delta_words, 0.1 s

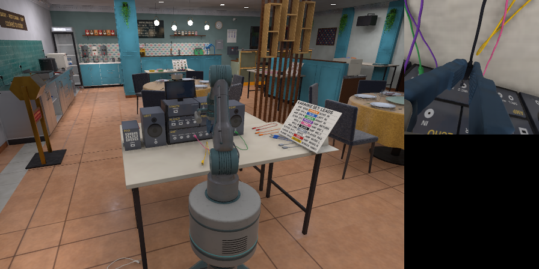R 46 583 1585, -9 97 24, -93 0 -36, 10. Base. Camera 1511, 0 36 93, 100 1 0

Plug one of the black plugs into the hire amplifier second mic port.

R left 13 down 24 away 15 tipaway 0 close 10 B500500500
